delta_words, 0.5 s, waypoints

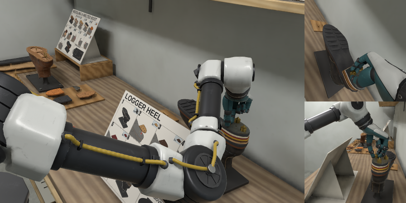R 252 421 743, 1 100 0, 42 0 91, 10, tips 14 34 124, 24 59 125, 6 59 125, -10 40 59, -21 39 54. Base. Camera 658, 2 44 90, 100 -4 0

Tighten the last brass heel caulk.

R right 0 cw 62 close 10t502511497i499495498m500495498r499502497l500501498 B500500499
